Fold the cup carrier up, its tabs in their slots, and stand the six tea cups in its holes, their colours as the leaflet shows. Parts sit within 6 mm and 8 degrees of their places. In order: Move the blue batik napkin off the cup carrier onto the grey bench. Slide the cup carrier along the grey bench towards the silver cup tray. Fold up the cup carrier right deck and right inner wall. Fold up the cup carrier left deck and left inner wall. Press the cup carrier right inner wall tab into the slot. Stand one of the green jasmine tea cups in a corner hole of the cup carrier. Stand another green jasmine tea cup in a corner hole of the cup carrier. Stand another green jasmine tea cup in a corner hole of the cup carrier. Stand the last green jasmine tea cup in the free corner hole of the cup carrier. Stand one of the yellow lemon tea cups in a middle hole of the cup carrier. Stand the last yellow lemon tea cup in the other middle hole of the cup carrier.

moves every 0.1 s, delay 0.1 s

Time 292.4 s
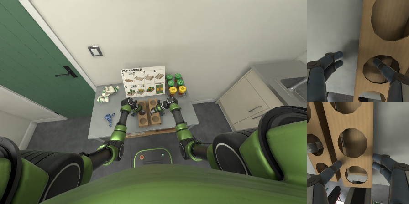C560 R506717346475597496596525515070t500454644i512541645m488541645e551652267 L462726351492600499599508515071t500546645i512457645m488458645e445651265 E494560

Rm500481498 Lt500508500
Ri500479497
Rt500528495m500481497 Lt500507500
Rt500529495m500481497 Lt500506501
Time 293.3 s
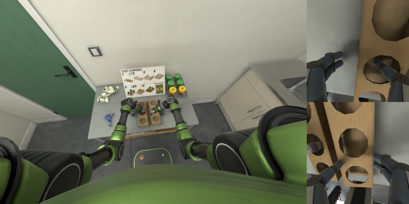C560 R505717346477597496596523515070t500456644i512543645m488543646e550652267 L462726351492600499599508515071t500546644i512457645m488458645e444651264 E494560

R493501498501500497500t500528494 Lt500505501
Lt500504501
Rm500480497
Rm500479497
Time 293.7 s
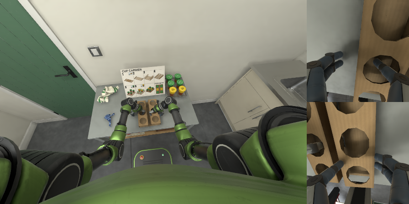C560 R504718346480598497597520515070t500458644i512545645m488545645e550652267 L462726351492600499599508515071t500545644i512457645m488458645e445651265 E494560

Rt500526494m500478497 Lt500504501
Ri500475496
Rt500525495m500477497 Lt500503501
R498501499500500499500
R498501499500500497500t500524495i500474496
R497502499500499496500m500476497
R497502499500499495500
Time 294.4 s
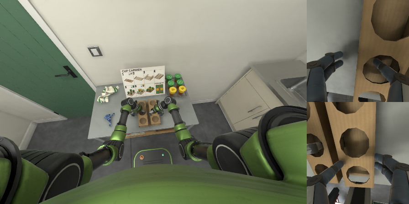C560 R504718346482598497597518515070t500457644i512545645m488545645e550652267 L462726351492600499599508515070t500545644i512457645m488458645e444651265 E494560

R497502499501500495500t500524495i500474496m500476497 Lt500502501
R497502498501500495500m500476497
R498502499501500496500t500524495i500473496
Rt500524496m500476497
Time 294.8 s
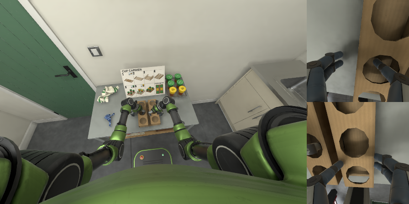C560 R503718346486599498598514515070t500457644i512544645m488544645e549652267 L462726351492600499599508515070t500545644i512457645m488458645e444651265 E494560

Rt500524496m500475497
Rt500524496
R498502499m500476496 Lt500502500
hold
Ri500473496m500476496
R499501499500500500500t500524497 Lt500501501
R500501499499500502500
R501501499
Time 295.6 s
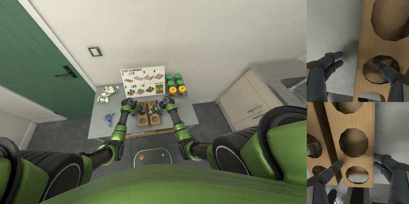C560 R503718346486599498598514515070t500456644i512543645m488543645e549652267 L462726351492600499599509515070t500545643i512457645m488458645e444651265 E494560

R501500500m500476496 Lt500501502
R501500499m500477496
R502500499t500526496
R501501499500499499500t500527496i500476495
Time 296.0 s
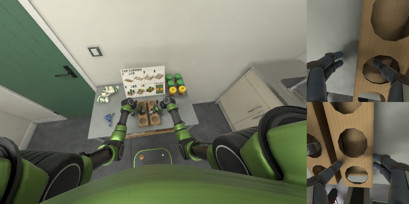C560 R504718346485599497598515515070t500454644i512541646m488541645e550652267 L463726351492600499599508515070t500545644i512457645m488458645e445651265 E494560

R500501499500499498500m500479496 Lt500500502
R500501499500500497500t500528495i500478495m500480496
R500502499501500496500t500529495i500478496
Ri500479496m500481496 Lt500500501
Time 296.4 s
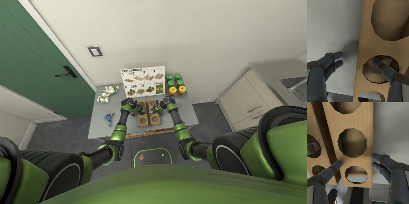C560 R504718346486599498598514515070t500453644i512540645m488540645e549652267 L463726351492600499599508515070t500544645i512457645m488458645e444651265 E494560

R500502499
Rt500530495i500480496m500482497
hold
Rt500531494i500481496m500483497
hold
R501502499500499498500t500531494i500481496m500483497
R502501499499499501500t500531494i500481496m500483497
R503500500499500502500t500531494m500483497 Lt500499500
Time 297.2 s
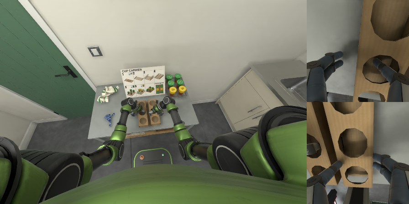C560 R504718346486599498598514515070t500454644i512542645m488542645e550652267 L463726351492600499599508515070t500545645i512457645m488458645e445651265 E494560

R503500499i500481497
R504500499m500484497
R504500500t500531494m500484498
Ri500482498
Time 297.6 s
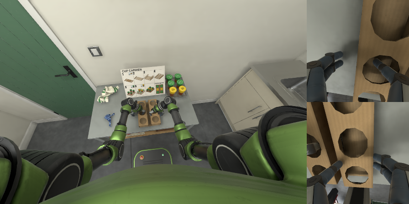C560 R505718346484599497598516515070t500455644i512542645m488542645e550652267 L463726351492600499599508515070t500545644i512457645m488458645e445651265 E494560

R502500499500499497500t500531493
R501500499501499496500m500484498
R501501499501500495500m500484498
Lt500499502
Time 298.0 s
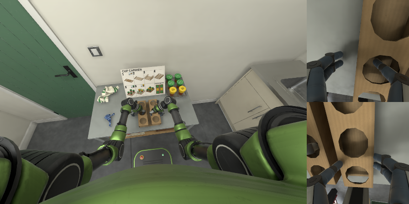C560 R506718346486599498598514515070t500456644i512543645m488543645e550652267 L463726351492600499599508515070t500545644i512457645m488458645e445651265 E494560

R501502499t500530494i500481497 Lt500498502
hold
hold
R501501499500499499500
R501500499499499501500
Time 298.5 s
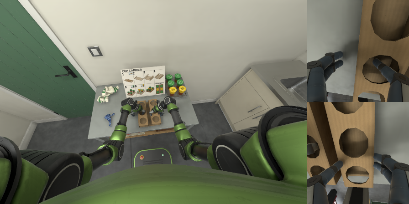C560 R506718346486599498598514515070t500456644i512543645m488543645e550652267 L463726351492600499599508515070t500544644i512457645m488458645e445651265 E494560

R499500499
R497500499t500529495
hold
hold
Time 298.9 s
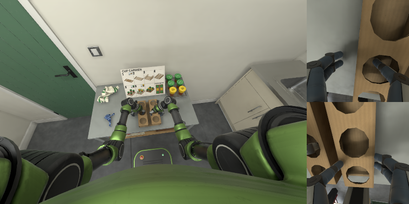C560 R505718346484599497598516515070t500457644i512545645m488545645e550652267 L463726351492600499599508515069t500544644i512457645m488458645e445651265 E494560

R498500499i500479497m500481498
Rt500527495i500478497 Lt500499501
Rm500480497
Rt500526495i500477497
Rm500479497
R497500498t500525495
Rt500525496i500476497m500478497
R496500498500500499500
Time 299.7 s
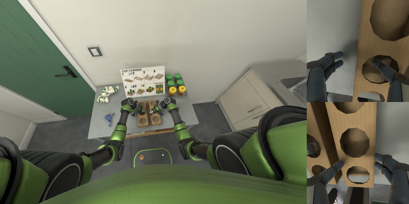C560 R505718346485599497598516515070t500458644i512545645m488545645e549652267 L463726351492600499599508515069t500544644i512457645m488458645e444651265 E494560

R496500498500500498500t500524496i500475496
R496501498m500477497
R496501499500499498500
R497501499500499498500t500524496i500474496 Lt500500501
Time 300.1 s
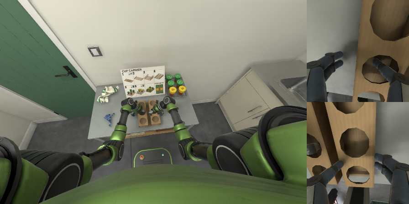C560 R504718346485599497598515515070t500458644i512545645m488545645e549652267 L463726351492600499599508515069t500544644i512457645m488458645e444651265 E494560

R497502498501500497500t500523496m500476496
R496503498501500496500
hold
R497503499500499496500i500474495m500476496
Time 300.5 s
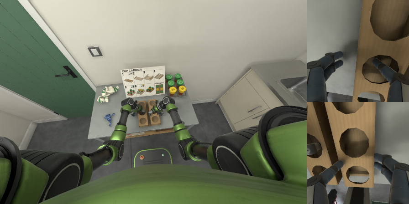C560 R503718346487599498598513515070t500457644i512544645m488544645e549652267 L463726351492600499599508515069t500544644i512457645m488458645e444651265 E494560

Rt500523496m500476496 Lt500500501
Ri500474495 Lt500500501
Rt500524497m500476496 Lt500500501
Rt500524497i500474496 Lt500500501
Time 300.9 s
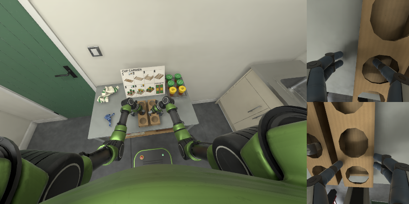C560 R503718346487599498598513515070t500456644i512543645m488543645e549652268 L463726351492600499599508515069t500544644i512457645m488458645e444651265 E494560

Lt500500501
R499502499500500498500 Lt500501500
R499502499500500500500 Lt500501500
Rt500525497 Lt500500501
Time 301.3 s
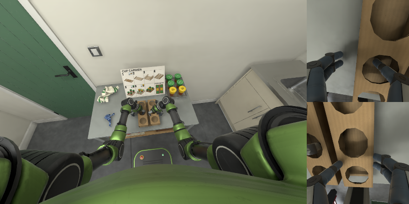C560 R503718346487599498598514515070t500455644i512542645m488542645e549652267 L463726351492600499599508515070t500544644i512457645m488458645e444651265 E494560

R500501499500499500500 Lt500500501
R499501499500499500500i500476496
R499500499m500479497
R499501499t500527496i500477496
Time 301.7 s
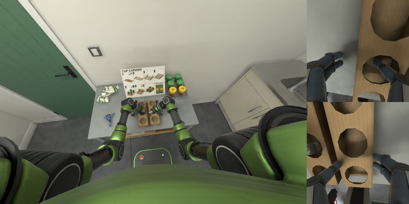C560 R503718346486599498598514515070t500454644i512542645m488541645e549652267 L463726351492600499599508515070t500544644i512457645m488458645e444651265 E494560

R499501499500500498500
R499502499500500497500
R499502499500500496500t500528496i500478496m500480497
Rt500528495
Lt500499502
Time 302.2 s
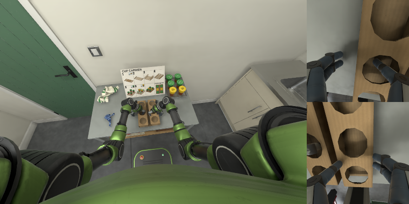C560 R503718346487599498598513515070t500454644i512542645m488542645e549652267 L463726351492600499599509515070t500544644i512457645m488458645e444651265 E494560

Ri500479496m500481497
Rt500528495
Rt500529495
Rm500481497
R500502499500499499500
R500501499500499501500i500479496m500482497
R499501499500500502500
R498500499t500530494i500480496
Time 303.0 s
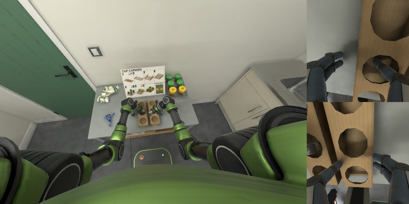C560 R503718346486599498598514515070t500455644i512542645m488542645e549652267 L463726351492600499599508515069t500544644i512457645m488458645e445651265 E494560

R497500499i500480497
R496500499
R496500499
R495500499m500481498 Lt500500501
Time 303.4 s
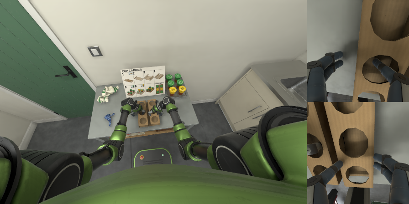C560 R503718346485599498598515515070t500456644i512543645m488543645e549652267 L463726351492600499599508515069t500544644i512457645m488458645e444651265 E494560

R495501499500499499500
R497502499500499498500
R498502499500500497500m500479498
Ri500476498
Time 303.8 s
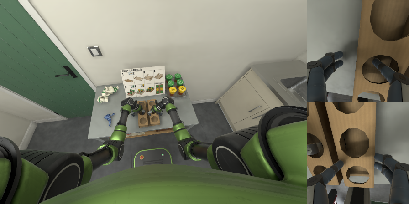C560 R502718346487599498598513515071t500457644i512545645m488545645e549652268 L463726351492600499599508515069t500544644i512457645m488458645e444651265 E494560

Rt500527495m500478498
hold
Rt500526495i500475497
hold
Rm500477497
R500502499500499498500i500474497
R501503499500499497500t500525495m500476497
R502503499i500474496
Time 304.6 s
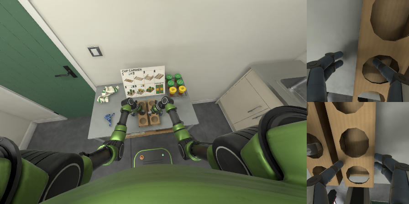C560 R502718346489599498598512515071t500457644i512545645m488545645e549652268 L463726351492600499599508515069t500544644i512457645m488458645e444651265 E494560

R503503499
R504503500500500498500 Lt500500501
R505503500
Lt500500501
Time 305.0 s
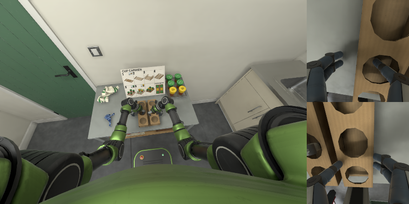C560 R503718346490599498598511515070t500455644i512542645m488542646e549652268 L463726351492600499599508515070t500544644i512457645m488458645e445651265 E494560

Rt500529496 Lt500499500
Ri500479496
Rt500531495m500482496
Ri500480496
Rt500532495i500481497m500483497
Rm500484497
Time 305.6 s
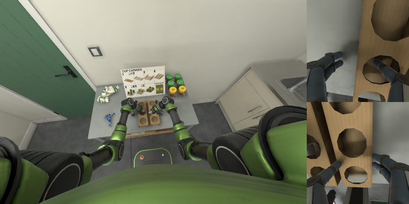C560 R504719346489599498598511515070t500453644i512540645m488540645e549652268 L463726351492600499599508515070t500545643i512457645m488458645e445651265 E494560

R504502500i500482497 Lt500498502
R505502500i500483497m500485497
R506502500t500533495
R506502500i500484498m500486498
R507502500i500485497m500487498
R507502500t500534494i500486498m500488498 Lt500497501
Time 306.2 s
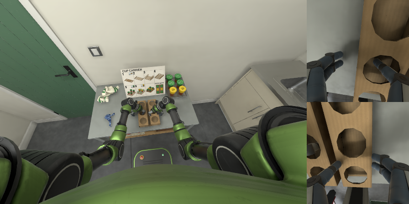C560 R505719346489599498598511515070t500452644i512539645m488539645e550652268 L463726351492600499599508515071t500546644i512457645m488458645e445651265 E494560

Ri500487498m500489498 Lt500496501
Rm500490499
Ri500488498 Lt500495501
Ri500489499m500491499 Lt500494501
Ri500490499m500492499
Lt500493501
R503501499500500500500i500491499m500493499
R502501499500500502500i500492499
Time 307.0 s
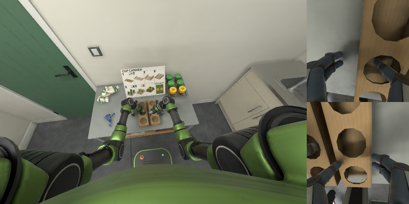C560 R505719346489599498598511515071t500452644i512540645m488540645e550652268 L463726351492600499599508515071t500546644i512457645m488458645e445651265 E494560

R502500499499500504500m500494499 Lt500492501
R504499499498500506500
R505499499498500508500i500490499
R503498499498500508500 Lt500493501
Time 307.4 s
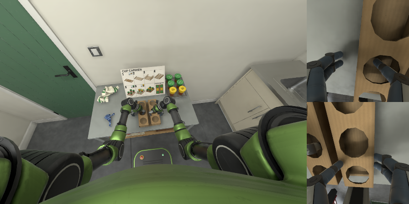C560 R505718346485599497598516515070t500458644i512545645m488545645e550652268 L463726351492600499599508515070t500545644i512457645m488458645e445651265 E494560

R502499499499500506500i500485499
Rt500526494i500484499m500486500
Rt500525494i500483499m500485500
Rt500524494i500482499m500484500
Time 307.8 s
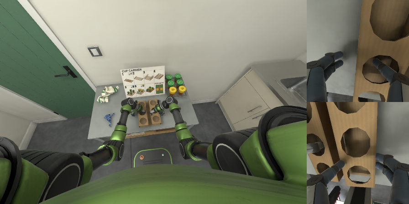C560 R505717346477597496596524515071t500460644i512548645m488548645e550652268 L463726351492600499599508515070t500544644i512457645m488458645e445651265 E494560

Ri500481499m500483500
Rt500523495i500480499m500482500
R499501499500500499500t500522495i500479499m500481499
R498502498500500497500t500521495m500480499
R496502498501500495500i500478498
R495503498501500494500t500520495i500477498m500479498 Lt500493500
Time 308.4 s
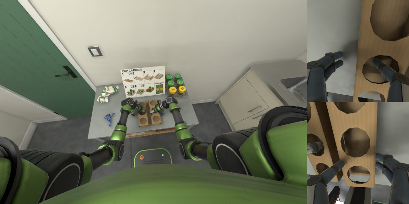C560 R505718346480598497597520515071t500459644i512547645m488547645e550652267 L463726351492600499599508515069t500544644i512457645m488458645e444651265 E494560

R495502498501500495500t500520496i500477498m500478498
Rt500519496i500476498m500478498
Ri500476498m500478498
Rt500519497i500476497m500478498 Lt500495501
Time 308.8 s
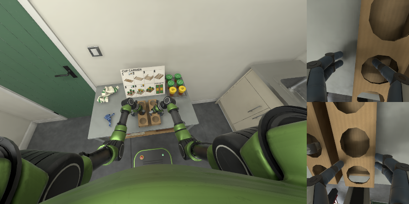C560 R504718346484599498598516515070t500458644i512545645m488545645e549652267 L463726351492600499599508515068t500542644i512457645m488458645e444651265 E494560

Ri500476497m500478498 Lt500496501
hold
Rt500520497i500476497m500478497 Lt500497501
Rt500520497
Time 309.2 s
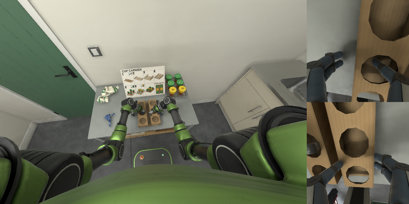C560 R504718346485599498598516515070t500457644i512544645m488544645e549652267 L463726351492600499599508515068t500542644i512457645m488458645e444651265 E494560

R497500499 Lt500498502
R496501499500499499500
Rt500520497
R496501499 Lt500498501
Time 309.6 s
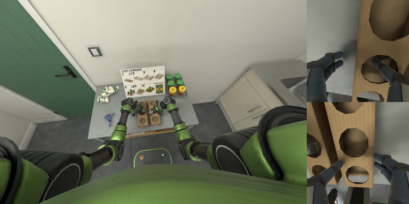C560 R504718346485599498598515515070t500456644i512543645m488543645e549652267 L463726351492600499599508515068t500542644i512457645m488458645e444651265 E494560

R496501499500500499500 Lt500499501
R496501499500499498500i500477496
R496502499500499497500
R497502499500499497500 Lt500500501
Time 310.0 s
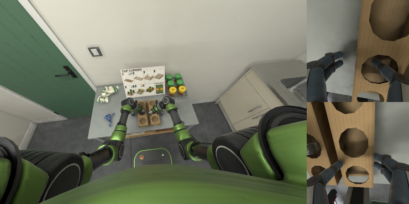C560 R503718346488599498598513515070t500456644i512543645m488543645e549652267 L463726351492600499599508515068t500543644i512457645m488458645e444651265 E494560

Rm500479497
hold
Rt500521498
Lt500501501
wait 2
R499500500500500500500
Lt500501500
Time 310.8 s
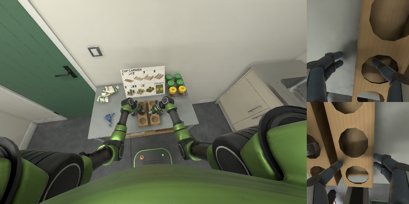C560 R503719346489599498598511515070t500455644i512543645m488543645e549652268 L462726351492600499599508515068t500543644i512457645m488458645e444651265 E494560

Lt500502500
Ri500478497
R499500500500500500500t500522497m500480497
hold
Ri500479497m500481497 Lt500501502
Rt500523497
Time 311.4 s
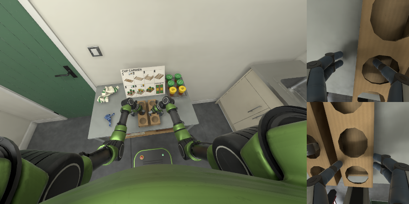C560 R504719346488599498598512515070t500455644i512542645m488542645e549652267 L463726351492600499599509515069t500544644i512457645m488458645e445651265 E494560

R500500500
hold
Ri500480498m500482498
hold
Ri500481499m500483499
Rt500515501i500490502m500492502
Rt500513501i500493502m500495502
Rt500511502i500495502m500497502
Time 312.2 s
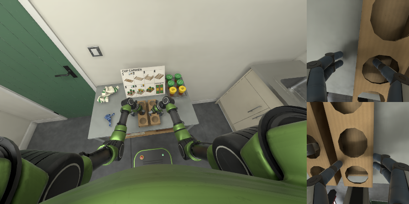C560 R504718346489599498598512515071t500455645i512542647m488542646e549652267 L463726351492600499599508515069t500544644i512457645m488458645e445651265 E494560

Rt500509501i500497501m500499501
Rt500507501i500498501m500500501 Lt500501501
R500502500t500504501i500500501m500502501
Rt500502500i500501500m500503500
Rt500500499i500503500m500504500
Rt500498499i500504499m500506499
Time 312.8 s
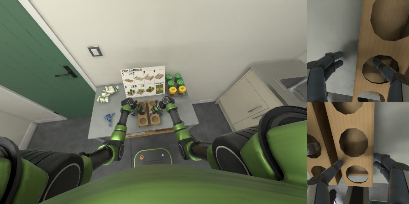C560 R504718346488599498598512515073t500456647i512545648m488546648e549652268 L463726351492600499599508515069t500544644i512457645m488458645e445651265 E494560

Rt500496500i500505499m500506499
Rt500495500i500506499
Rt500493500
Rt500492499
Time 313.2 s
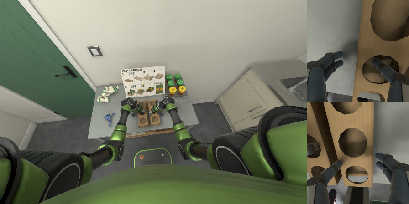C560 R504718346488599498598512515081t500454646i512551647m488552647e549652268 L463726351492600499599508515069t500544644i512457645m488458645e445651265 E494560

Rt500492499 Lt500502501
Rt500494499
Rt500495499
R500499500t500499500
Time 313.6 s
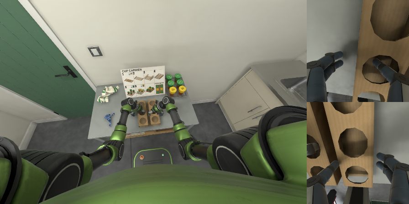C560 R504718346488599498598512515090t500445645i512552647m488552647e549652267 L463726351492600499599508515069t500544644i512457645m488458645e445651265 E494560

R500497499500500498500t500501500
R502493499501499498500
R504488500
R506483501
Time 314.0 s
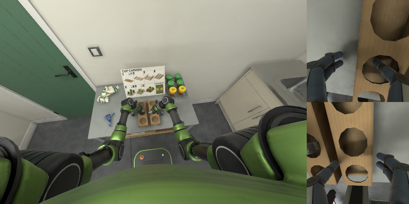C560 R505716346490599498598510515090t500445645i512552647m488552647e550652267 L463726351492600499599508515070t500544644i512457645m488458645e445651265 E494560

R507478502
R506481501
hold
hold
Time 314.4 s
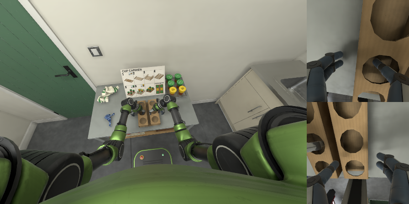C560 R506711346490599499598510516090t500445645i512552647m488552647e550652266 L463726351492600499599508515070t500544644i512457645m488458645e445651265 E494560

hold
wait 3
R499500501
hold
hold
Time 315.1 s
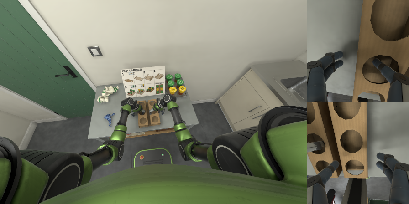C560 R506710346490599498598510516090t500445645i512552647m488552647e550652267 L463726351492600499599508515070t500544644i512457645m488458645e445651265 E494560

hold
R500493500 L498499498
R500485500 L498488498
R501475500 L499473499t500501501
R501468499 L499457500t500499500
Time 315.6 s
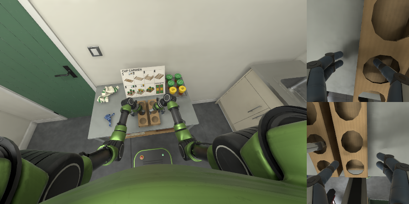C560 R506707346490600498598510515090t500445645i512552647m488552647e550652265 L462724350490599498598510515071t500546645i512457645m488458645e445651263 E494560

R502462501501500501500 L494447498503500502500
R502459505502500502500 L487443497505500501500t500498499
R504456511504500504500 L476441498510501500500
R506455516506500505500 L466441500513501499500
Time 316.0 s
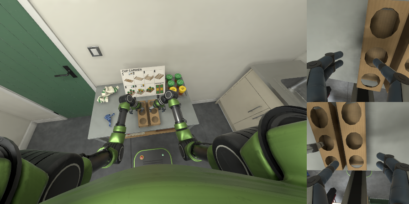C560 R507694347489599500598511516090t500445645i512552647m488552647e550652267 L460707350488599502598511515070t500544645i512457645m488458645e444652259 E494560

R507454519507499506500 L460442500516501499500
R508454521507499506500 L457442499517501499500
R508453521507499506500 L456442499517501499500
R509453520507499506500 L456442499517501499500
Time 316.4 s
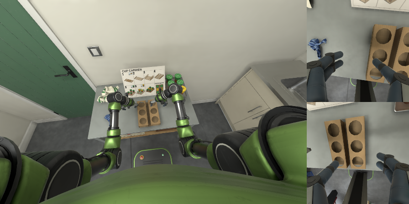C560 R509678354482598508597517517090t500445645i512552647m488552647e550651272 L446686350490597521599506516069t500544644i512457645m488458645e442653252 E494560

R509453520508499506500 L457442500517501499500
R509454520508499506500 L458443499517501500500
R508457519507500506500 L461447499515501500500
R507464515505500505500 L466454499513501500500
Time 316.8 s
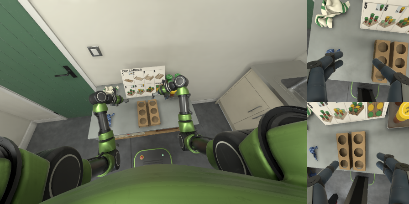C560 R512664361475596516596522520090t500445645i512552647m488552647e551650277 L433669351492592538599502515069t500544644i512457645m488458645e441653251 E494560

R504476509504500503500 L477469499509500500500
hold
hold
hold
